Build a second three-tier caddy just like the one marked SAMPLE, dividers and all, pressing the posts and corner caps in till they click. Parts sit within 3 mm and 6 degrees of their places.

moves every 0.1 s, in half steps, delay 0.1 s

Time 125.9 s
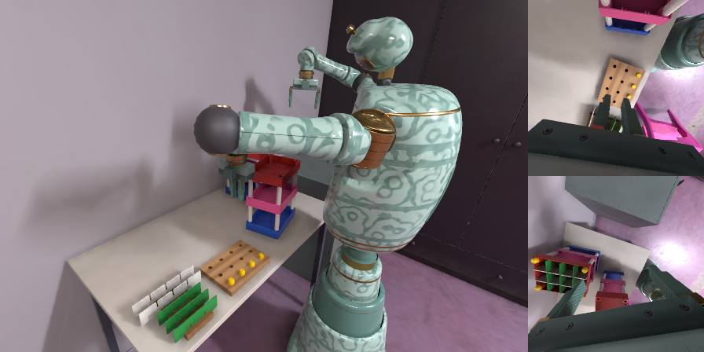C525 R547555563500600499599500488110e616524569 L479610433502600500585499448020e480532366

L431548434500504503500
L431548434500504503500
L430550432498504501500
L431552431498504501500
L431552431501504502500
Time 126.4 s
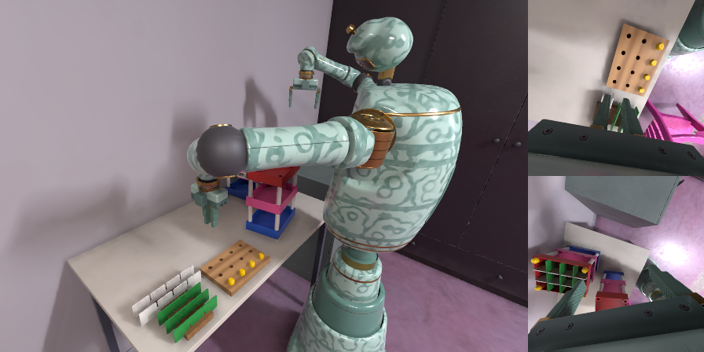C525 R547555563500600499599500488110e616524569 L460624415501600499583498444020e484539354

L432554433501504502500
L435556436498506501500
L437558439
L439558443500504503500
L446558448501504502500
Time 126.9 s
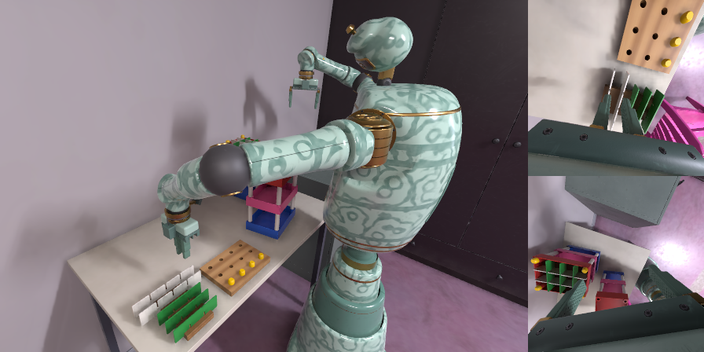C525 R547555563500600499599500488110e616524569 L442639397501600499581498441020e485546352

L456558455501504502500
L468548469
L476534480
L489518491
hold
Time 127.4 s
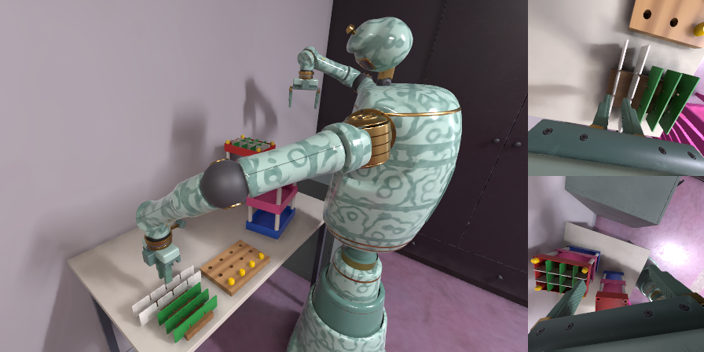C525 R547555563500600499599500488110e616524569 L432652387501600499579499439020e484555356

hold
hold
L498510504
L495524506
L496534505
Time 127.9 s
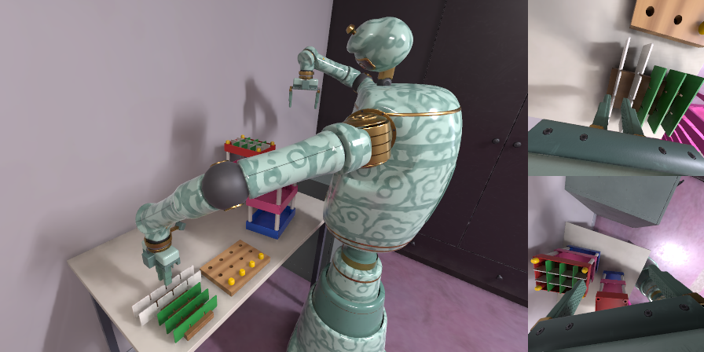C525 R547555563500600499599500488110e616524569 L432654387501600499579499439020e484557357

L497536502501500502500
L500530500
L499522498
L499510498
hold
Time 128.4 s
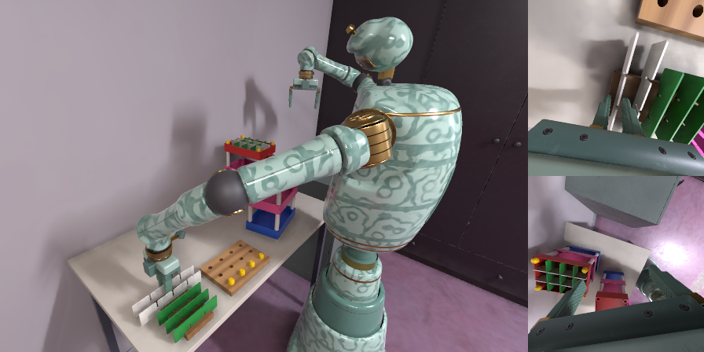C525 R547555563500600499599500488110e616524569 L431662388500600500579500439020e484563362

hold
L500500500500500500480
hold
hold
hold
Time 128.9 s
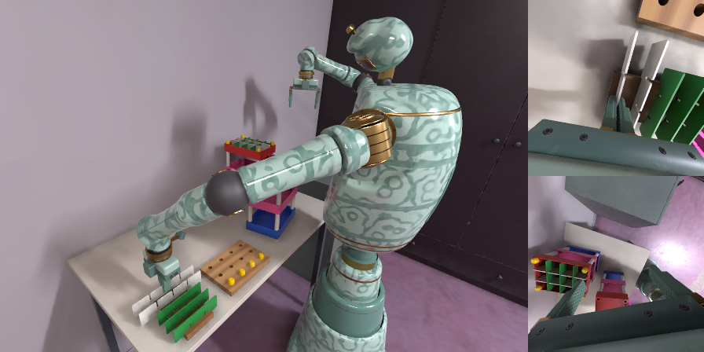C525 R547555563500600499599500488110e616524569 L431662388500600500579500439002e485563363

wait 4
L500500500
hold
hold
L500482500
L503462500
L509448509
L517440517
L528428529500498500500
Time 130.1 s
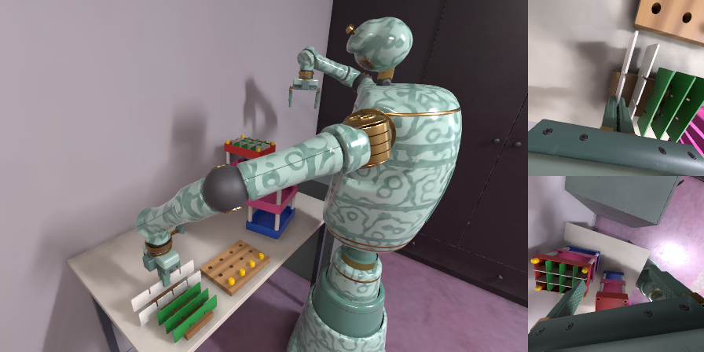C525 R547555563500600499599499488110e616524569 L432655389500600500579500439002e484558359

L535416539
L540410545500496497500
L543408550500496497500
L546410551499496498500
L547414552499494498500
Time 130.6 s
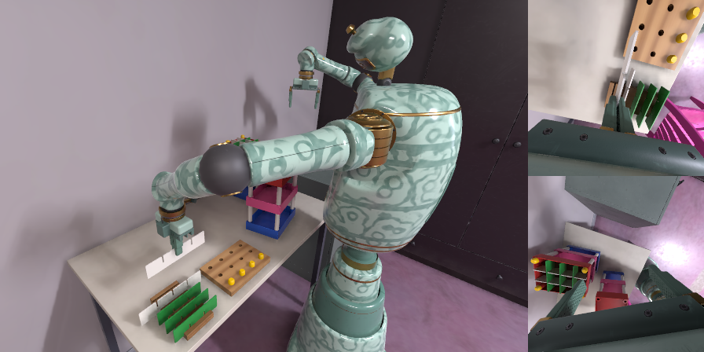C525 R547555563500600499599499488110e616524569 L441633399499600500581501441002e485545351

L550420553e500454503
L555422557500496497500e497458510
L559426561499494498500
L560428567
L563430571500496497500
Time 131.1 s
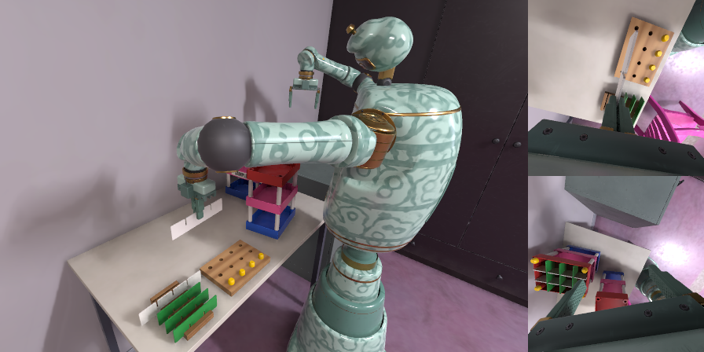C525 R547555563500600499599499488110e616524569 L455611414499600500583500445002e485534352

L566434571502494499500
L567440573
L568446574499496498500
L569452573500494497500
L572456574502496499500
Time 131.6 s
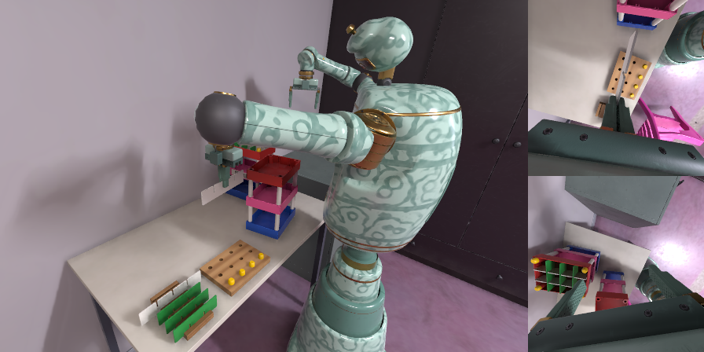C525 R547555563500600499599500488110e616524569 L472594434500600499586500448002e482525363

L572460574502496499500
L572464574500496500500
L575470577500496500500
L576478579502496499500
L574488580502496499500
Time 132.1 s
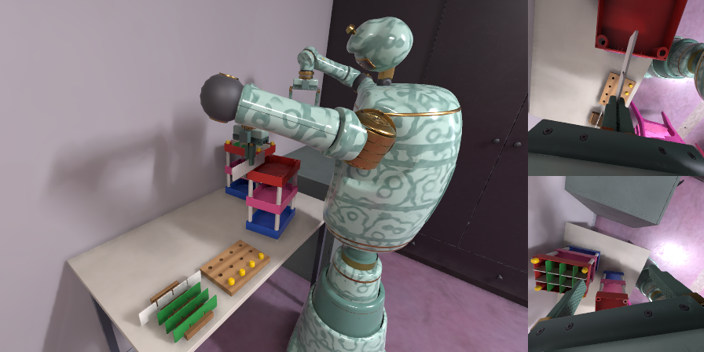C525 R547555563500600499599499488110e616524569 L492584454500600499588500452002e480520384

L574498580502496499500
L574508583502496499500
L571518582502496499500
L562528576502496499500
L550536567
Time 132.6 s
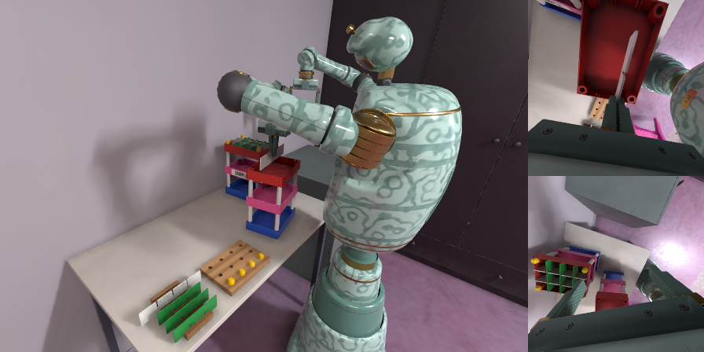C525 R547555563500600499599499488110e616524569 L512584476500600499590499456002e485520410

L533534550503498500500
L519526533
L508516514
L502506503
hold
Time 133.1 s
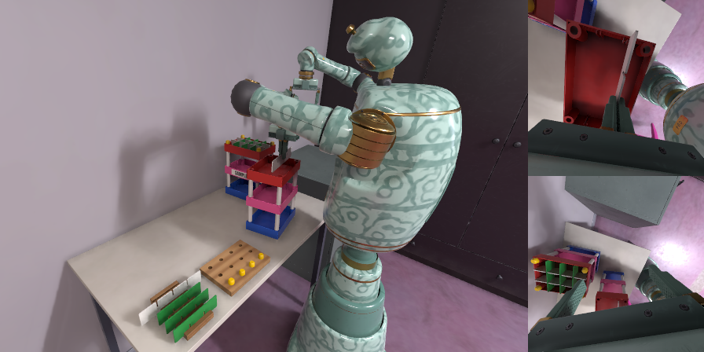C525 R547555563500600499599500488110e616524569 L520592488500600500590500457002e490526424

hold
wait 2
L496502501
L491504501
L492506503
L497508502
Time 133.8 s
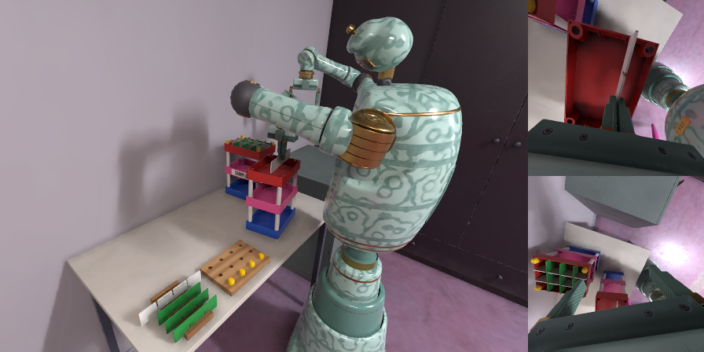C525 R547555563500600499599500488110e616524569 L519593489500600500590500457002e490526424

L500508500
L500510500
L500510500
L502510499
L500512500
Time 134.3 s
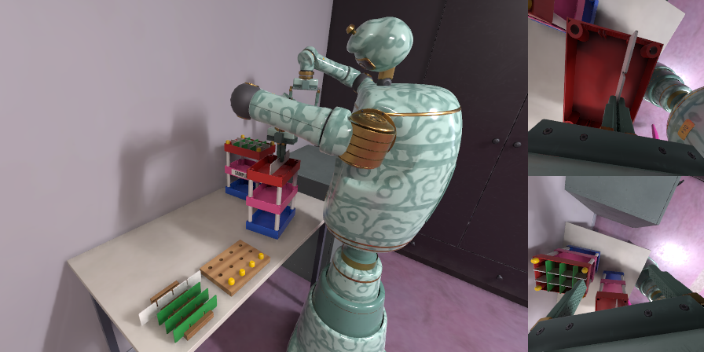C525 R547555563500600499599500488110e616524569 L519595489501600501591500458002e490528424

L499514498
L500514500
L500516500
L500516500
L500516500
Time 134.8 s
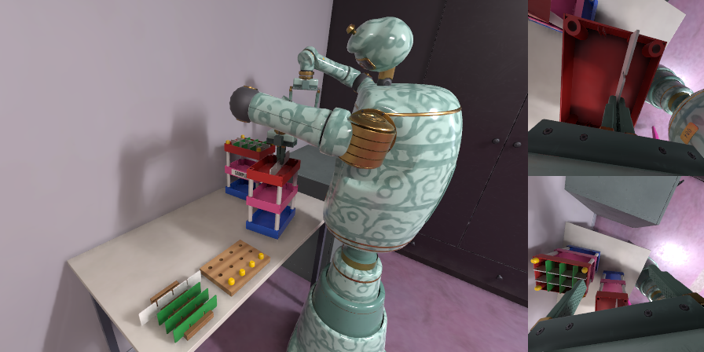C525 R547555563500600499599500488110e616524569 L519598489501600502591500458003e489530424

L500516500
L500498500498500501500
hold
hold
hold
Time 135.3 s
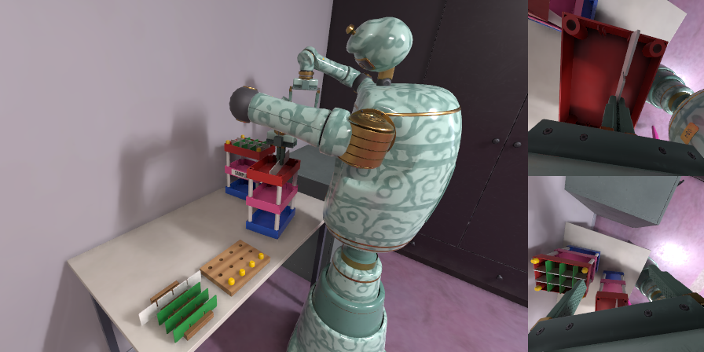C525 R547555563500600499599499488110e616524569 L518598489501600501591500458002e489530424

hold
hold
L502484499497502502500
L502472499
L502470499498500501500
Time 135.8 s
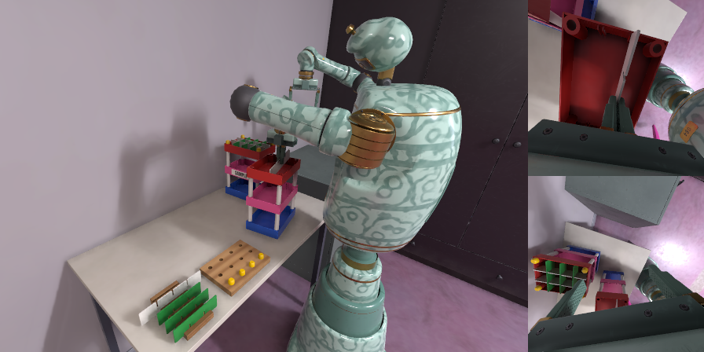C525 R547555563500600499599499488110e616524569 L518596489500600500590500457002e490529424

L502474499
L500482500
L500492500
hold
hold
hold
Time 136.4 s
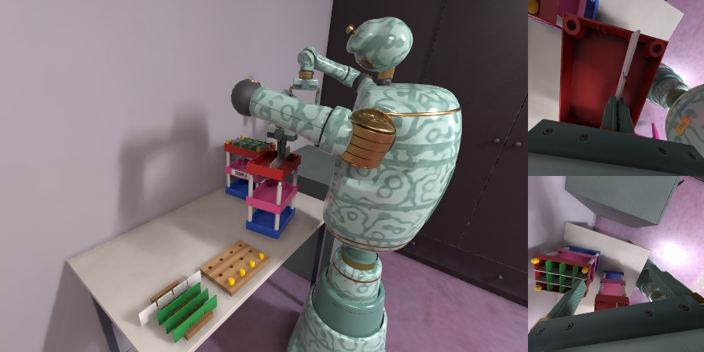C525 R547555563500600499599500488110e616524569 L519592489500600500590500457002e490525424

hold
L500498497
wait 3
R497506490493502500500
R497514478487506502500 L500500500503500500500
R495522469478508503500 L500502500
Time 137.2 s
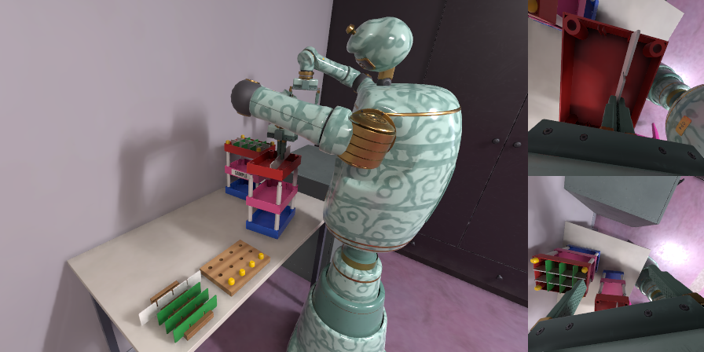C525 R547555563500600497599499488110e615525569 L519592489500600500590500457002e490525424

R492528461472510505500 L500502497503498500500
R489530457467510506500 L500502497
R489532454466512507500 L502502499502500499500
R488532452466512507500 L502502499502500499500
R488532452465512510500 L502502499
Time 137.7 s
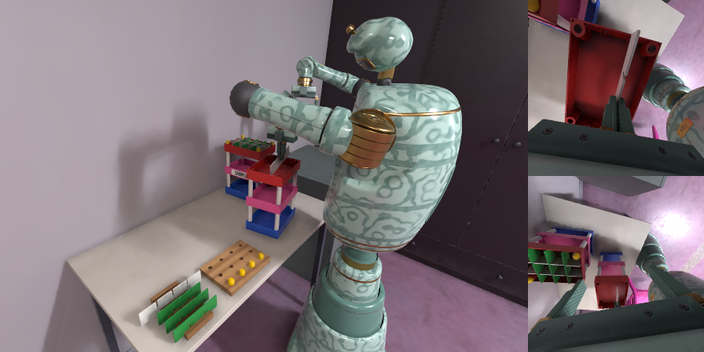C525 R544563552495596472598499479110e617531570 L518593489500600502591501458002e489526423

R486530453465512510500
R489530457465512510500
R489530457467512512500
R486528456468514513500
R482530454468514513500
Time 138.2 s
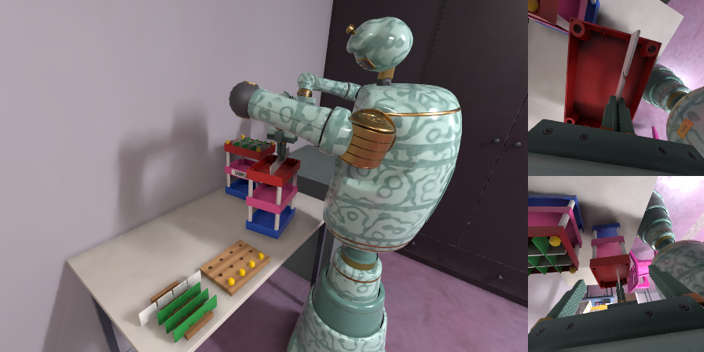C525 R541572540483582445595499468110e623538570 L519594489500600502591501458002e489527423

R478534449466512514500 L499500498
R471544439468512513500
R464550432474510511500
R460552433484506509500
R459548439492504506500
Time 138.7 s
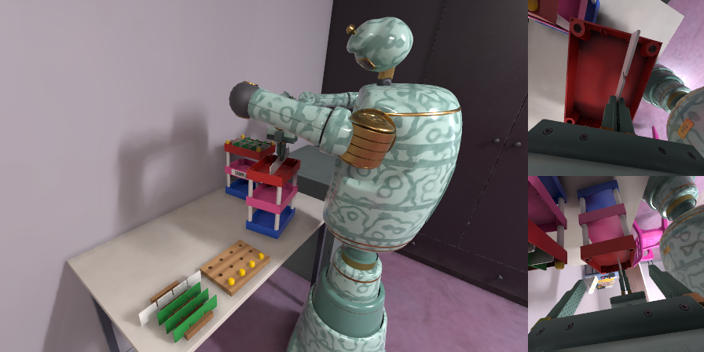C525 R534583525468561427591499459110e624544569 L518594488500600502591501458002e489527423

R468536452
R480524468
R490512483e487498502
R498504494
hold
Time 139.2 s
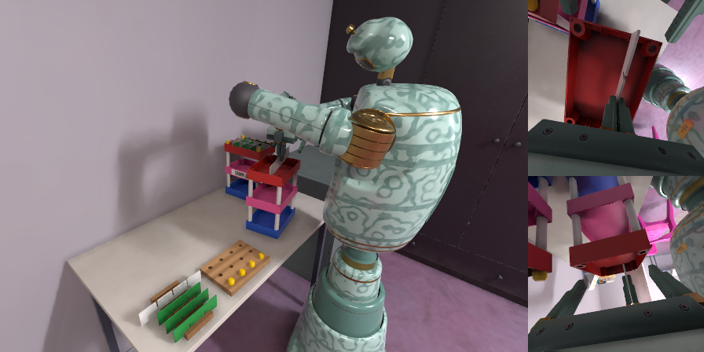C525 R526591514465557426590499457110e616548570 L518594488500600502591501458002e489527423

hold
R508500514503500498500
R516500533509500496500
R526506550513500493500
R534514562519500492500 L503498500498500501500
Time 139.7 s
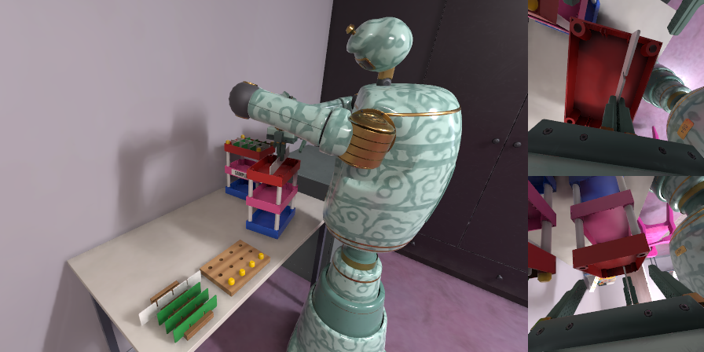C525 R528591517466560428590499457110e618547570 L518594488500600502591501458002e489527423

R539516575522500489500 L503498500494500502500
R539516585523500488500 L502498499492500503500
R538514591525500487500 L502498499491502504500
R536512592527500486500 L503500500491502504500
R534508589525500487500 L503500500491500504500
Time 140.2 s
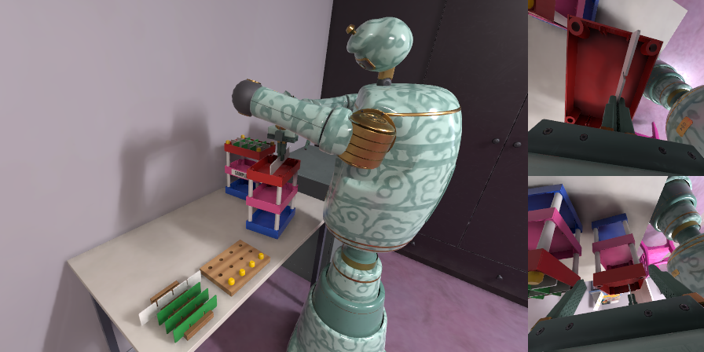C525 R537596538472576441590499456110e625544569 L519593488498600497590500457002e491525426

R530506580522500489500 L501500502491500504500
R524502564514498492500 L500498500492500503500
R518500549508498497500 L502498499
R509500526504500499500
hold
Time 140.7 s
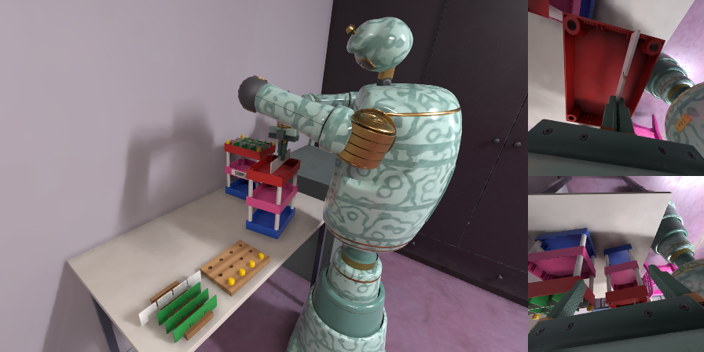C525 R545597558478586453590499457110e628542569 L519593489496599490590500457002e494524430

L499500498
hold
hold
hold
L500500500498500501500
hold
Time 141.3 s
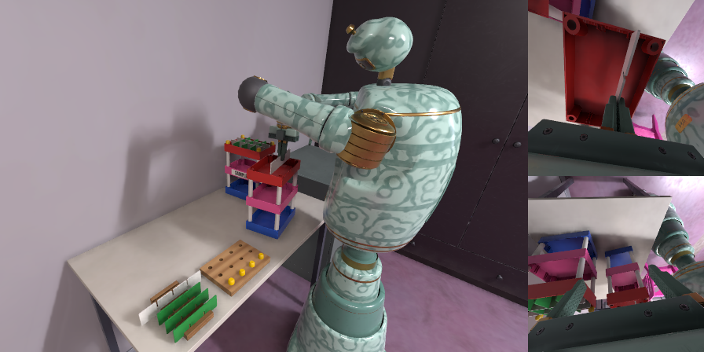C525 R545597559478586454590500457110e628542569 L519594489496599490590500457002e494524430

L500502500
L500508500
L502512499
L502510499
L502506499
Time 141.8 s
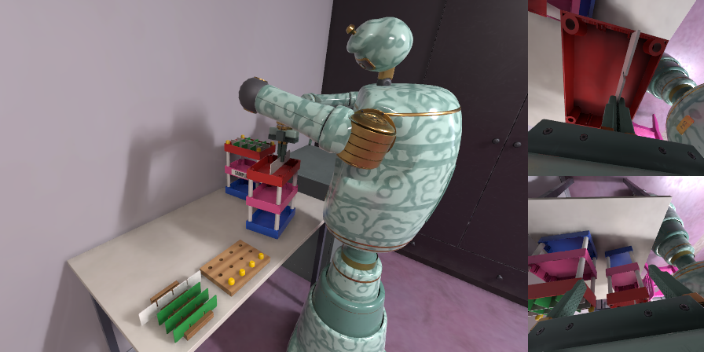C525 R545597559478586454590500457110e628542569 L519595489495599489590500457002e495525430

L500504500499500498500
hold
hold
L502498499
L500500497
L500506497
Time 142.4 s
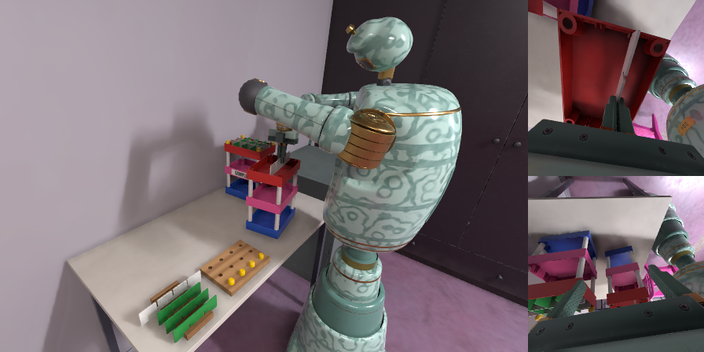C525 R545597559478586454590500457110e628542569 L519596489496599489590499457002e495526431

L502510499
L500510500
L500510500
L502510499
L502512499
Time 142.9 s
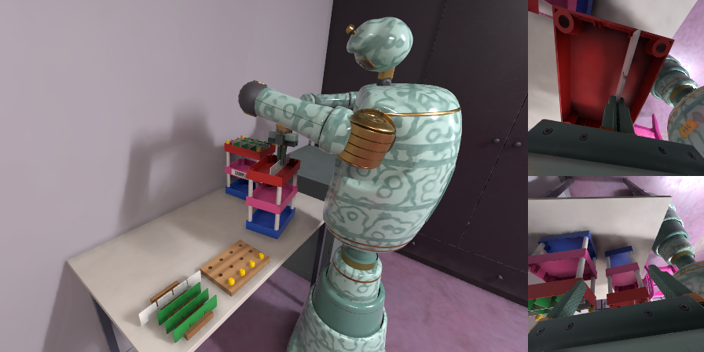C525 R545597559478586454590500457110e628542569 L519599489496599488590499457002e494527431

L500512497
L499510498
L500510500
L500510500
L502508499
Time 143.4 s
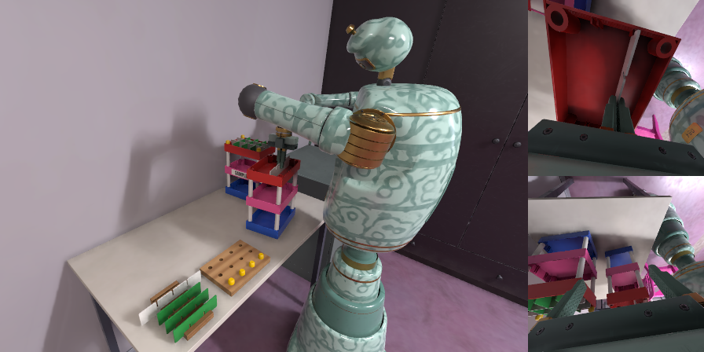C525 R545597559478586454590500457110e628542569 L519602489496599488590499457002e494529431

hold
hold
L500500500
hold
hold
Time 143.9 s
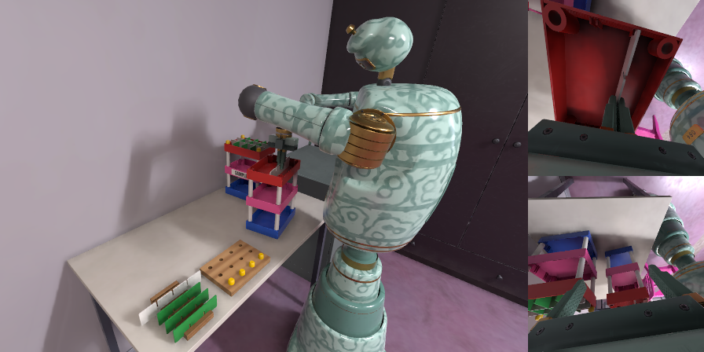C525 R545597559479586454590500457110e628542569 L519603489496599489590499457002e494529431

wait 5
L500500500500500500518
hold
hold
L502498499
hold
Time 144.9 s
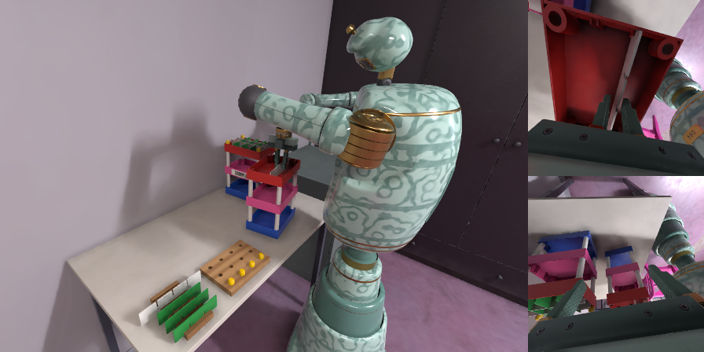C525 R545597559478586454590500457110e628542569 L519603489496599489590499457020e494529431

L502490499
L502476499
L497462495
L490456493
L472458481
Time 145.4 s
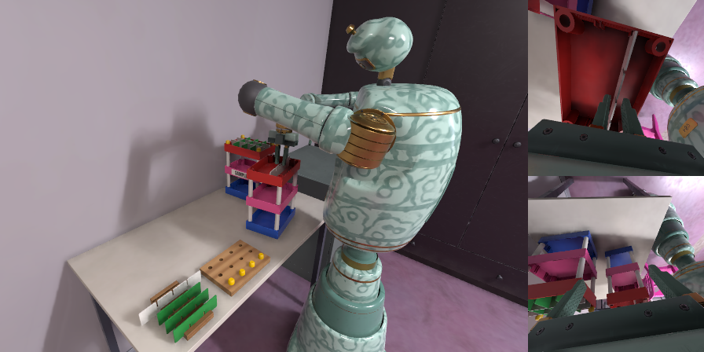C525 R545597559478586454590500457110e628542569 L518597488496599489590499457020e494526430

L450466464502502499500
L434478446502504499500
L427490432502504499500
L425500426502504499500
L428510423502504499500
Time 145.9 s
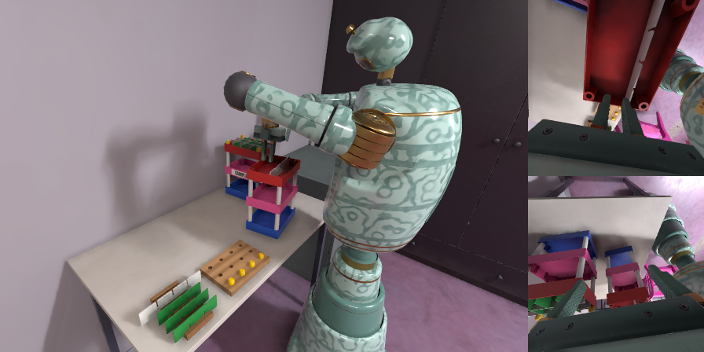C525 R545597559478586454590500457110e628542569 L503591476496600491589499455020e487520415

L431518421502504499500
L433524420500504500500
L436528418500506500500
L441530417502506499500
L444534417502504499500
